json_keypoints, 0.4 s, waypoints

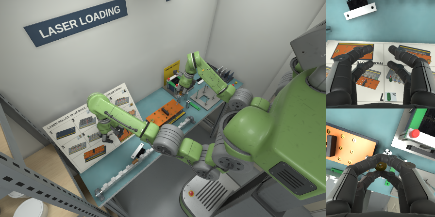R 540 -56 109, 16 9 -98, 38 -92 -2, 0, tips 19 -3 145, 18 3 146, -18 3 145, -18 -4 146. L 533 424 116, -1 0 -100, -5 100 0, 29, tips 18 23 146, 18 -23 147, -18 -23 146, -18 23 147. Base. Camera 46 508 874, 48 -40 -78, -64 -77 0
{"right": {"points": [520.2, -66.8, 227.2, 535.9, -46.9, 109.5, 543.5, -65.4, 109.1], "thumb": [19.0, -2.7, 145.4], "index": [18.4, 3.2, 145.7], "middle": [-18.4, 2.7, 144.5], "ring": [-18.4, -3.7, 145.8]}, "left": {"points": [534.1, 424.5, 236.3, 531.7, 448.9, 116.2, 534.1, 399.6, 116.4], "thumb": [18.4, 22.6, 146.4], "index": [18.4, -22.7, 146.5], "middle": [-18.4, -23.0, 146.5], "ring": [-18.4, 23.0, 146.7]}, "base": [0.0, 0.0, 0.000]}

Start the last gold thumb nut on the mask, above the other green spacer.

{"right": {"points": [528.6, -16.7, 200.6, 524.0, -7.6, 80.6, 534.7, -24.6, 80.6], "thumb": [18.1, 9.3, 138.9], "index": [18.4, -14.7, 135.8], "middle": [-18.4, -12.9, 136.1], "ring": [-18.4, 13.2, 136.3]}, "left": {"points": [534.0, 425.0, 236.2, 531.5, 449.3, 116.2, 533.9, 399.9, 116.3], "thumb": [18.4, 21.9, 146.4], "index": [18.4, -22.8, 146.5], "middle": [-18.4, -23.1, 146.4], "ring": [-18.4, 22.5, 146.6]}, "base": [0.0, 0.1, 0.000]}
